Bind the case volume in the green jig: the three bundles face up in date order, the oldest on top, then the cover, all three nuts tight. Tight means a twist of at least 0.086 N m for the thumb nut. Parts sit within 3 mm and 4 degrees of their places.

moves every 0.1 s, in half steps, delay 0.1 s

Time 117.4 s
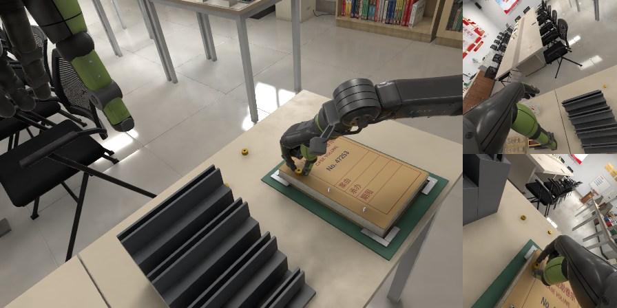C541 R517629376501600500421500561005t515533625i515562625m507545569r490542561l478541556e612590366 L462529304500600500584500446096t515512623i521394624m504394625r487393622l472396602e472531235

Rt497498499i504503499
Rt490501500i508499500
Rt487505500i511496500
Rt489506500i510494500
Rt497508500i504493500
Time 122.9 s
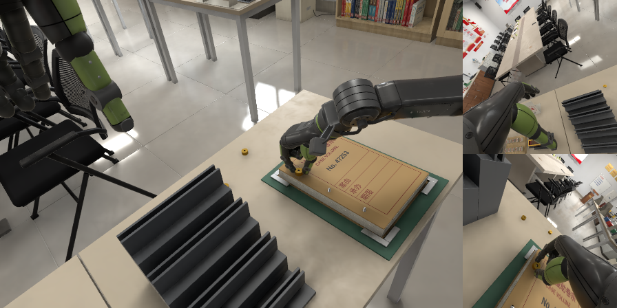C541 R517629376501600501421500561003t512535625i517561625m507545569r490542561l478541556e612590366 L461529304500600500584500446096t515512623i521394624m504394625r487393622l472396602e472531235

Rt503499500i499500500
Rt502496500i499503500
Rt501495500i499504500
Rt498497499i502503499
Rt492500499i508500499
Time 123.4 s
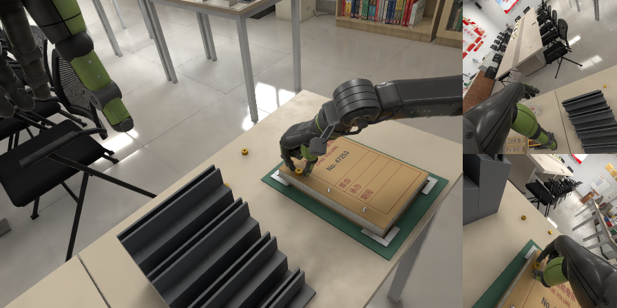C541 R516629376501600500421500561009t515530625i515564625m507545569r490542561l478541556e612590366 L461529304500600500584500446096t515512623i521394624m504394625r487393622l472396602e472531235

Rt488504500i512496500
Rt488507500i511494500
Rt495508500i505493500
Rt503510499i498491498
Rt509512499i494488497
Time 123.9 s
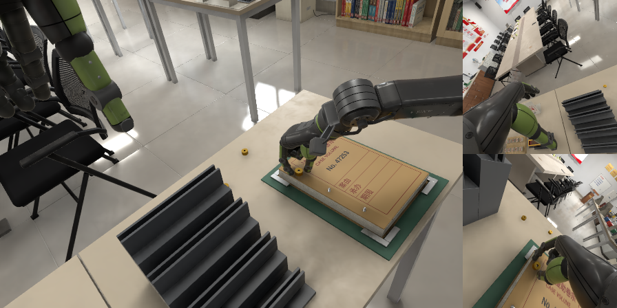C541 R516629376501600500421500561000t502537624i528558625m507545569r490542561l478541556e612590366 L461529304500600500584500446096t515512623i521394624m504394625r487393622l472396602e472531235

Rt512508499
Ri496492497
hold
Rt510508498i496491496
Rt510509497i495491496
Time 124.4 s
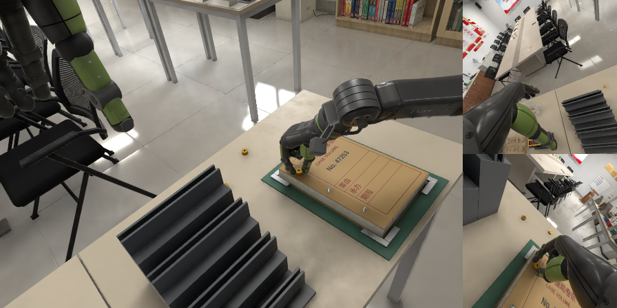C541 R517629376501600500421500561000t507537625i525558625m507545569r490542561l478541556e612590366 L461529304500600500584500446096t515512623i521394624m504394625r487393622l472396602e472531235

Rt510510496
Rt510511496i496489496
Rt509512495i497488495
hold
Rt503500500i497501500
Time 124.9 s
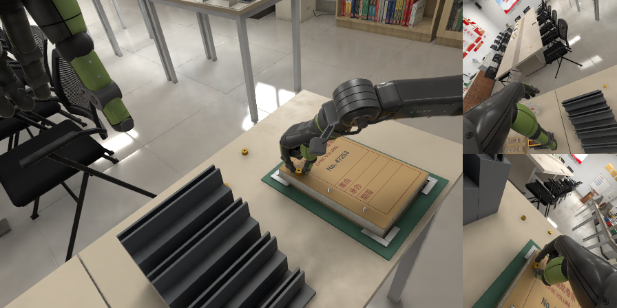C541 R516629376501600500421500561003t513534625i518560625m507545569r490542561l478541556e612590366 L461529304500600500584500446096t515512623i521394624m504394625r487393622l472396602e472531235

Rt502498500i499503500
Rt501496500i499505500
Rt499497499i500503499
R499498498t493498500i505501500
Rt488502500i510498500
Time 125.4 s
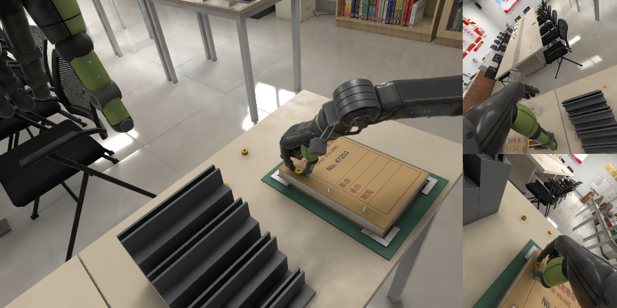C541 R516629376501600500421500561009t515530624i515565625m507545569r490542561l478541556e612590366 L461529304500600500584500446096t515512623i521394624m504394625r487393622l472396602e472531235

Rt487506500i512495500
Rt492508500i508493500
Rt500509500i501492499
Rt508511498i496489497
Rt511512498i494488496
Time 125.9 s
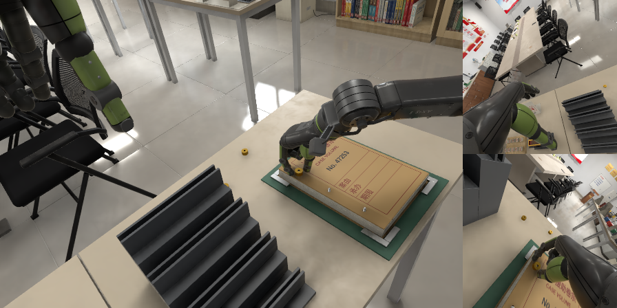C541 R516629376501600500421500561000t503538625i527557625m507545569r490542561l478541556e612590366 L461529304500600500584500446096t515512623i521394624m504394625r487393622l472396602e472531235

Rt511507499i495492498
Ri496492497
Rt511508498i496492497
Rt511509497i496492496
Ri496491496
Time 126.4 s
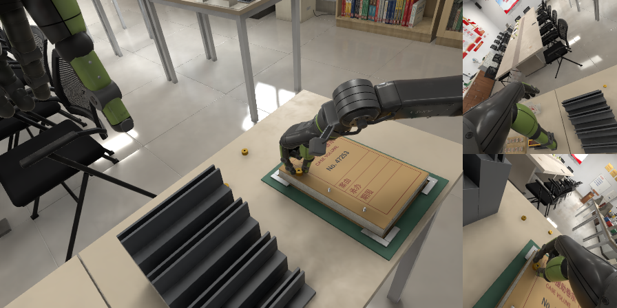C541 R516629376501600500421500561000t506537625i523558625m507545569r490542561l478541556e612590366 L461529304500600500584500446096t515512623i521394624m504394625r487393622l472396602e472531235

Rt511511496i496490496
Rt511512496
Rt510513495i498489496
hold
Rt504500499i499502499
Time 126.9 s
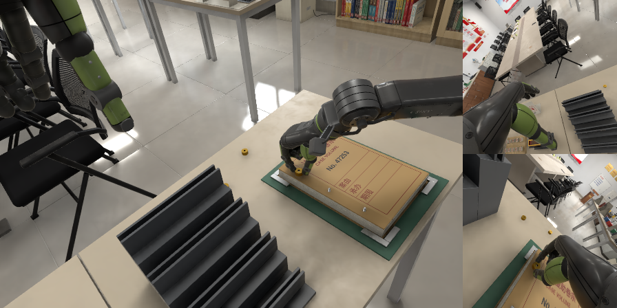C541 R517629376501600501421500561004t513534625i516560625m507545569r490542561l478541556e612590366 L461529304500600500584500446096t515512623i521394624m504394625r487393622l472396602e472531235

Rt502496500i499505500
hold
Rt497498500i503502500
Rt491501500i509499500
R502498499t487505500i512496500
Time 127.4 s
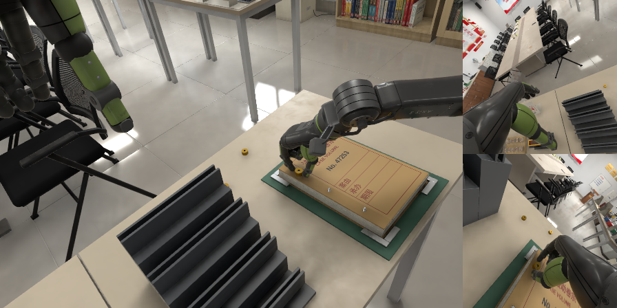C541 R516629376501600500421500561009t514530625i517565625m507545569r490542561l478541556e612590366 L461529304500600500584500446096t515512623i521394624m504394625r487393622l472396602e472531235

Rt488506500i510494500
Rt496508499i503493499
Rt505511499i497490498
Rt510513498i494488496
Rt511507499i495491497
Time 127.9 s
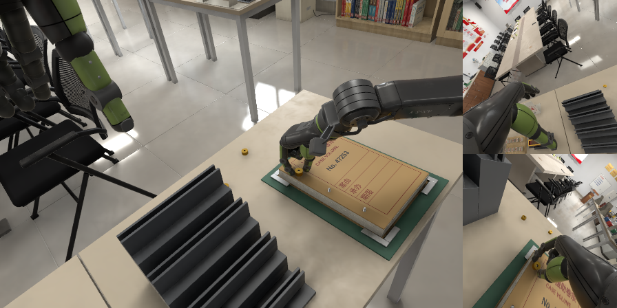C541 R516629376501600500421500561000t504539624i526557625m507545569r490542561l478541556e612590366 L461529304500600500584500446096t515512623i521394624m504394625r487393622l472396602e472531235

hold
Rt511507499
Rt510509497i496491496
Rt510510497
Rt510510496i495490496
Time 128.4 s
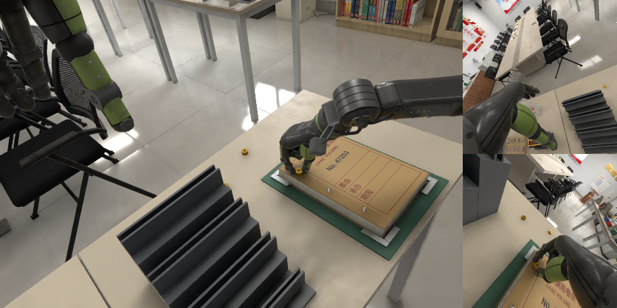C541 R516629376501600500421500561000t508537625i523559625m507545569r490542561l478541556e612590366 L461529304500600500584500446096t515512623i521394624m504394625r487393622l472396602e472531235

Rt510511496i496489496
hold
Ri499488496
Rt502500500i498501500
Rt502497500i499503500
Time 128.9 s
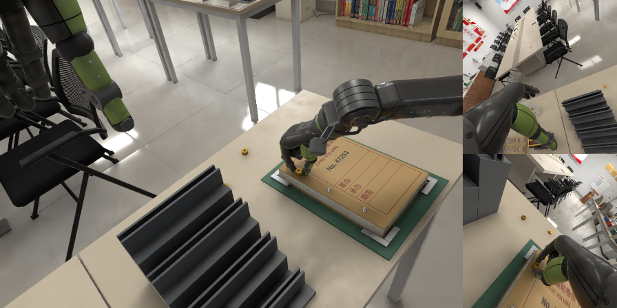C541 R517629376501600500421500561003t514534625i516560625m507545569r490542561l478541556e612590366 L461529304500600500584500446096t515512623i521394624m504394625r487393622l472396602e472531235

Rt501496499i499505499
Rt499497499i502503499
Rt492499500i506501500
Rt488503500i511497500
Rt487506500i511494500
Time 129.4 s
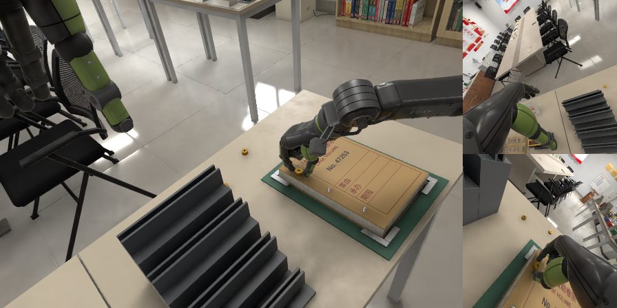C541 R516629376501600500421500561010t511530625i519565625m507545569r490542561l478541556e612590366 L461529304500600500584500446096t515512623i521394624m504394625r487393622l472396602e472531235

Rt494508500i507493500
Rt502509499i500491499
Rt509512498i495489497
Rt510512498i494488496
Rt510507499i495492497
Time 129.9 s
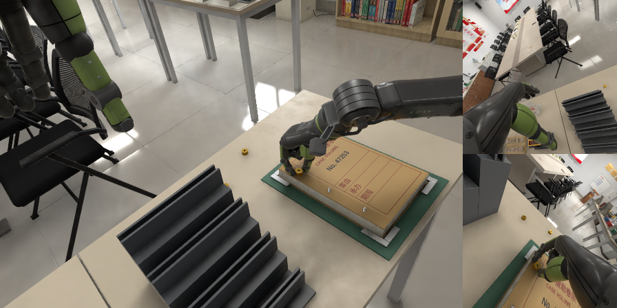C541 R516629376501600500421500561000t505539624i526556625m507545569r490542561l478541556e612590366 L461529304500600500584500446096t515512623i521394624m504394625r487393622l472396602e472531235

Rt510507499
Rt511507498i496492496
Ri496492496
Rt511510497i495491496
Rt511511496i495490496
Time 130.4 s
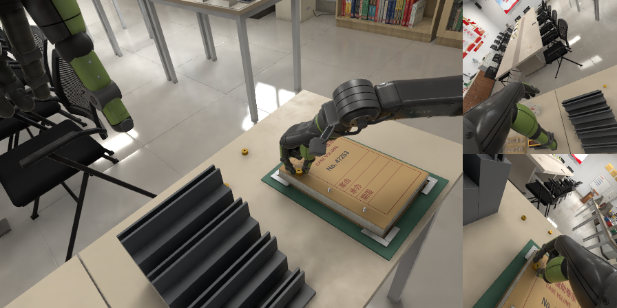C541 R516629376501600500421500561000t508536625i522558625m507545569r490542561l478541556e612590366 L461529304500600500584500446096t515512623i521394624m504394625r487393622l472396602e472531235

Ri496489496
Rt509513495
Rt508514495
Rt503499499i499502500
Rt502496500i500505500
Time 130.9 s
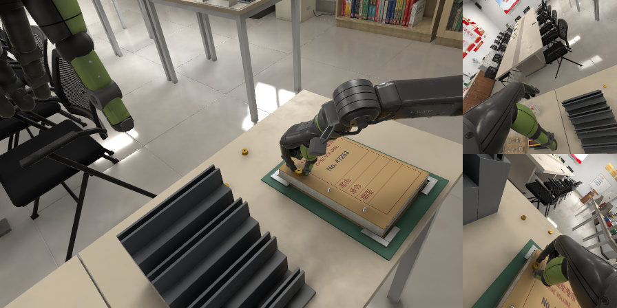C541 R517629376501600501421500561004t515534625i516560625m507545569r490542561l478541556e612590366 L461529304500600500584500446096t515512623i521394624m504394625r487393622l472396602e472531235

Rt500496500
Rt495498500i504502500
Rt489502500i509499500
Rt487506500i512495500
Rt491507500i509494500
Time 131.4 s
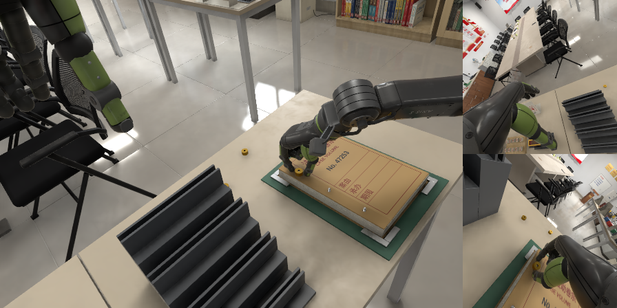C541 R516629376501600500421500561009t508531625i522564625m507545569r490542561l478541556e612590366 L461529304500600500584500446096t515512623i521394624m504394625r487393622l472396602e472531235

Rt498509499i502492499
Rt506511498i496489497
Rt510512498i494487496
Rt511507499i495491497
hold
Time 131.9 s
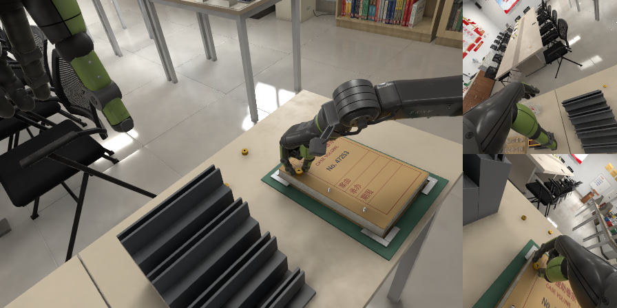C541 R516629376501600500421500561000t504540624i526557625m507545569r490542561l478541556e612590366 L461529304500600500584500446096t515512623i521394624m504394625r487393622l472396602e472531235

Rt511507498i496492496
Rt510509497i496491496
Rt510510497i495490496
Rt510511496
Ri496489496
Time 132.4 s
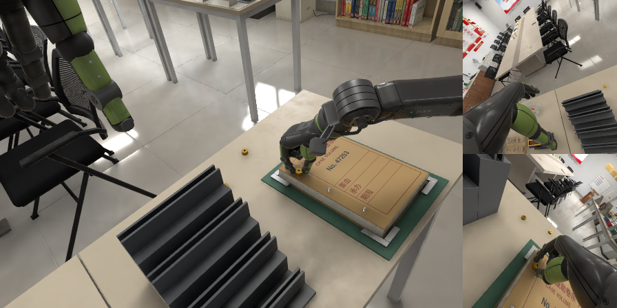C541 R516629376501600500421500561002t510535625i520560625m507545569r490542561l478541556e612590366 L461529304500600500584500446096t515512623i521394624m504394625r487393622l472396602e472531235

Rt508513495
hold
Rt502500500i499501500
Rt501496500i499504500
Rt501496500i499505500
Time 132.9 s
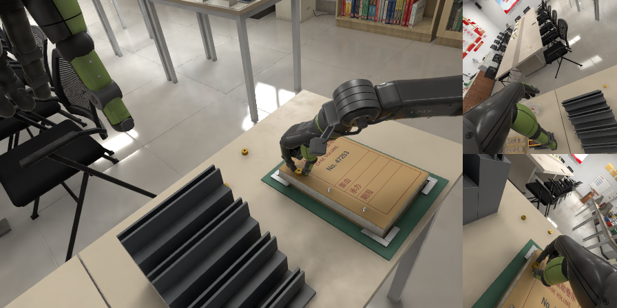C541 R517629376501600500421500561005t515533625i515562625m507545569r490542561l478541556e612590366 L461529304500600500584500446096t515512623i521394624m504394625r487393622l472396602e472531235

Rt498497499i503503499
Rt492500500i508500500
Rt487504500i511496500
Rt488506500i511494500
Rt495508499i505493499
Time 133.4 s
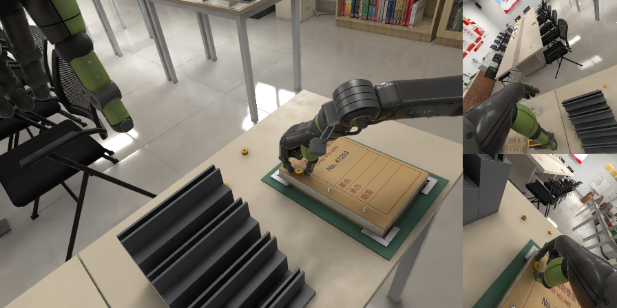C541 R516629376501600500421500561007t506532625i525563625m507545569r490542561l478541556e612590366 L461529304500600500584500446096t515512623i521394624m504394625r487393622l472396602e472531235

Rt503510499i498491498
Rt509512499i494488497
Rt512508499
Ri496492497
hold
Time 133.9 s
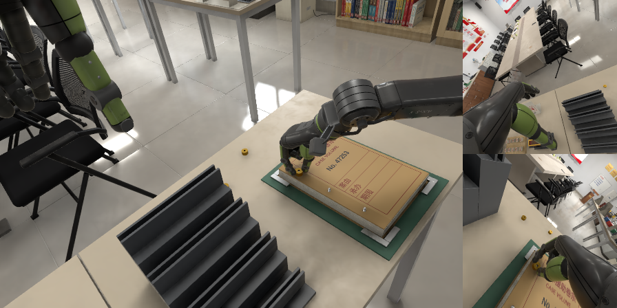C541 R516629376501600500421500561000t505539625i525556625m507545569r490542561l478541556e612590366 L461529304500600500584500446096t515512623i521394624m504394625r487393622l472396602e472531235

Ri496492496
Rt510509497
Ri496491496
Rt510510496
Ri497490496
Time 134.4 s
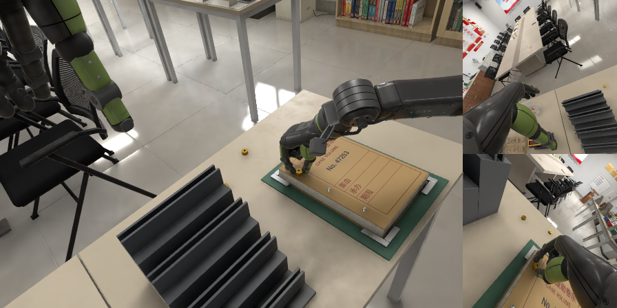C541 R516629376501600500421500561001t508536625i522559625m507545569r490542561l478541556e612590366 L461529304500600500584500446096t515512623i521394624m504394625r487393622l472396602e472531235

Rt509512496i497490496
Rt503500500i498501500
Rt501498500i500503500
Rt500496500i502504500
Rt498497500
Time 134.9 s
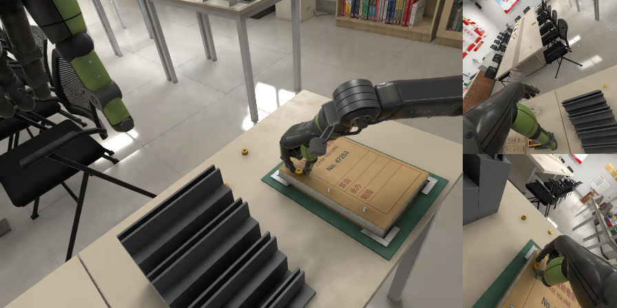C541 R517629376501600500421500561005t511533625i518562625m507545569r490542561l478541556e612590366 L461529304500600500584500446096t515512623i521394624m504394625r487393622l472396602e472531235

Rt495500500i504501500
Rt492503500i507497500
Rt492506500i508495500
Rt495506499i505494499
Rt502508499i500493498
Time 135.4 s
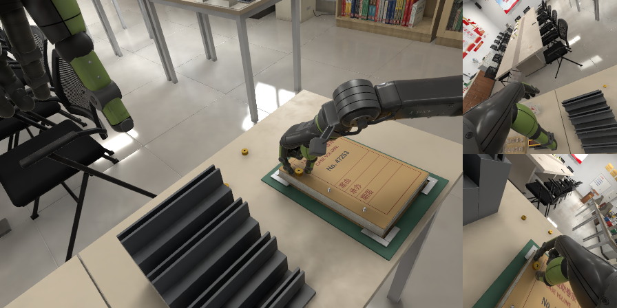C541 R516629376501600500421500561003t502534625i527561625m507545569r490542561l478541556e612590366 L461529304500600500584500446096t515512623i521394624m504394625r487393622l472396602e472531235

Rt508511498i495489497
Rt510512499i494488497
Rt510507500i495492498
hold
Rt510507499i497493497
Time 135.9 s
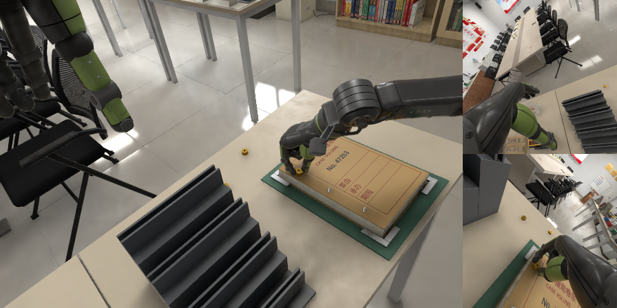C541 R516629376501600500421500561000t505539625i524557625m507545569r490542561l478541556e612590366 L461529304500600500584500446096t515512623i521394624m504394625r487393622l472396602e472531235

hold
R501500497
Rt509508498
hold
hold
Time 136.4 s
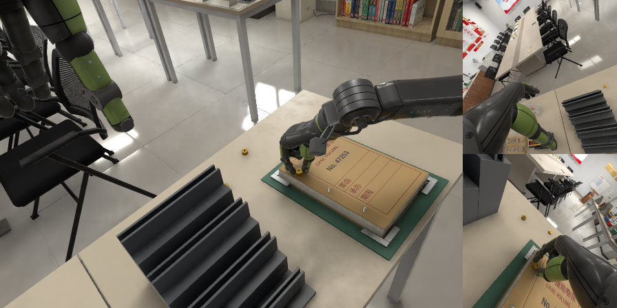C541 R516629376501600501421500561000t507537625i524558625m507545569r490542561l478541556e612590366 L461529304500600500584500446096t515512623i521394624m504394625r487393622l472396602e472531235

Rt509509498
Rt505510497
Rt500503499i500497498
Rt496498500i503503500
Rt498496500i503504500
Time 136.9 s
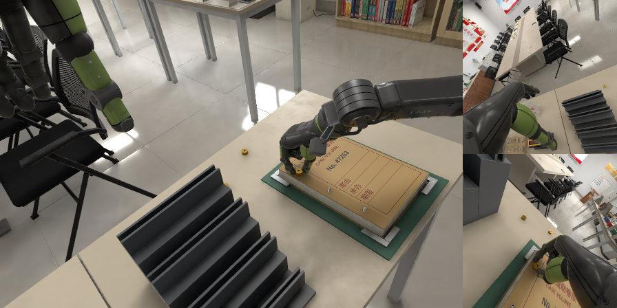C541 R516629376501600500421500561000t505537624i525559625m507545569r490542561l478541556e612590366 L461529304500600500584500446096t515512623i521394624m504394625r487393622l472396602e472531235

Rt501495500i499505500
Rt506495500i494505500
Rt510495500i491504500
Rt499500500i501500500
Rt501500500i499500500m500499502r500500501
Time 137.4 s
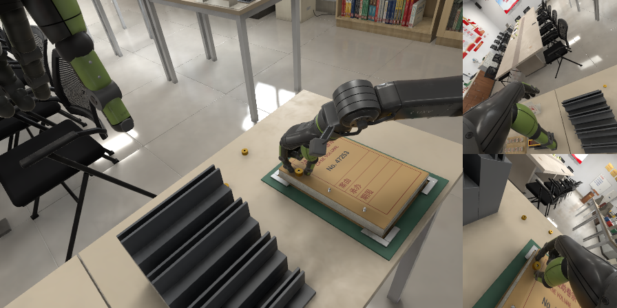C541 R516630376501600500421500561009t511531624i519565625m507545569r490542561l478541556e612590366 L461529304500600500584500446096t515512623i521394624m504394625r487393622l472396602e472531235

Rt504498500i497500501m499499504r500500502l500500502
Rm499499504
Rt505507500i496498500r500498504l501498503
Rt501506500i498495500
Ri499494500
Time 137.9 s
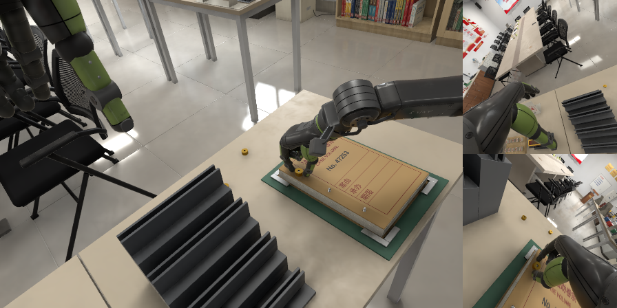C541 R516629376501600500421500561005t515533625i516563626m506544574r490540566l479539559e612590366 L461529304500600500584500446096t515512623i521394624m504394625r487393622l472396602e472531235

Rt500500499i500494500
Rt501506498i501495498
Rt501512497i501491497m500500498r500501498l500501498
Rt501517495i502488495m500500497r500500497l501500497
hold
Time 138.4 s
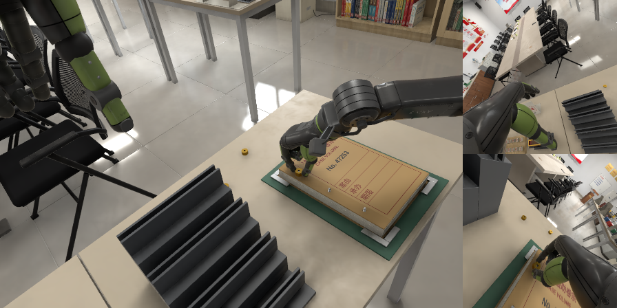C541 R516629376501600500421500561003t515534625i515561626m506544572r490540564l479539558e612590366 L461529304500600500584500446096t515512623i521394624m504394625r487393622l472396602e472531235

Rm500500497r500500497l501500497
Rt501514496i502487496m500500497r500500497
Rm500500497l500500498
Rm500500497r500500497l500500498
hold
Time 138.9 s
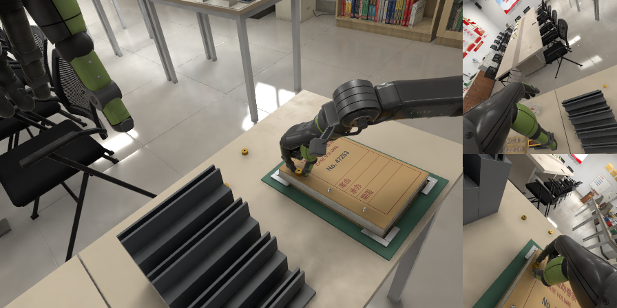C541 R516629376501600500421500561003t515534625i516561626m506544568r490540560l479539554e612590366 L461529304500600500584500446096t515512623i521394624m504394625r487393622l472396602e472531235

Rm500500497r500501497l500501498
hold
Rm500500497r500501498
Rm500500497l500501499
hold
Rm500501499r499501499
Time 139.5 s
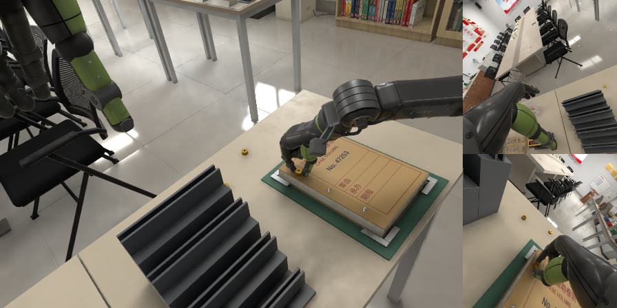C541 R516629376501600500421500561003t515534625i516561626m506545563r490541557l479541552e612590366 L461529304500600500584500446096t515512623i521394624m504394625r487393622l472396602e472531235

hold
Rr499501499l500501499
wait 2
Rt501510497i501490497m500500501r500500501l500500501
Rt500498500i500502500m500500502r500499502l500499502
Rt499495500i501505500m500500503r500499503
Rt496497500i505504500l501499502
Rt491500500i509500500m500500502r500500502
Rt488505500i511496500m500500502r500500502l501500502
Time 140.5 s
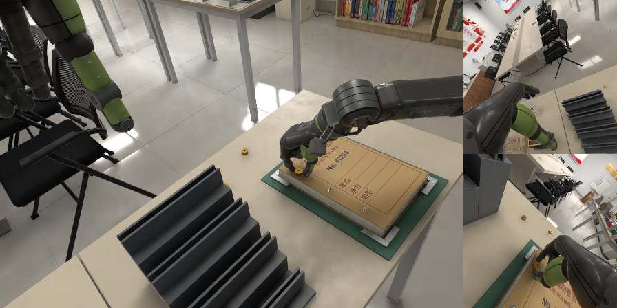C541 R516629376501600500421500561010t512530625i519565626m506545566r490541559l478541553e612590366 L461529304500600500584500446096t515512623i521394624m504394625r487393622l472396602e472531235

Rt490506500i509494500
Rt498508499i503492499m500500502
Rt506511499i496489498r500500501l500500501
Rt511513498i493486496
Rt512508499i494490497r500500501
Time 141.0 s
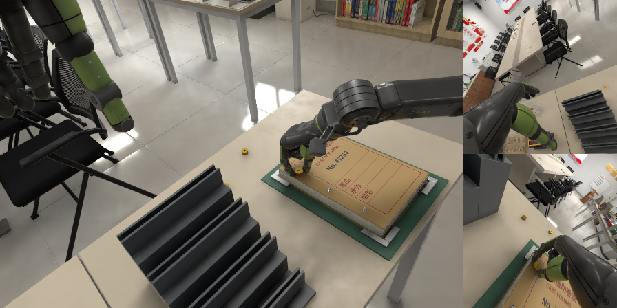C541 R516629376501600500421500561000t504538625i527556625m506545568r490541561l479541555e612590366 L461529304500600500584500446096t515512623i521394624m504394625r487393622l472396602e472531235

Ri496491497
Rt511508498i496491496m500500501
Rt511510498r500500501
Rt512511496i496490495
Ri496489495l500500501
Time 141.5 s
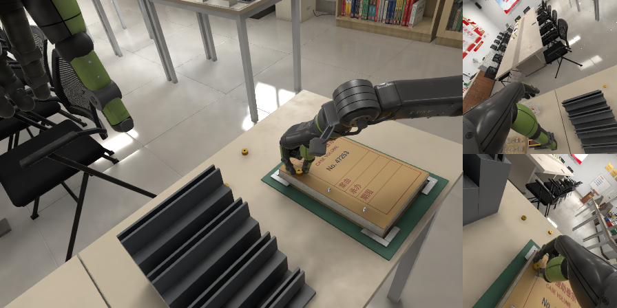C541 R516629376501600500421500561000t507537625i523558626m506545569r490541562l478541556e612590366 L461529304500600500584500446096t515512623i521394624m504394625r487393622l472396602e472531235

Rt512513495i496488495
Ri497487495
hold
Rt504500500i497501500
Rt504497500i498504500
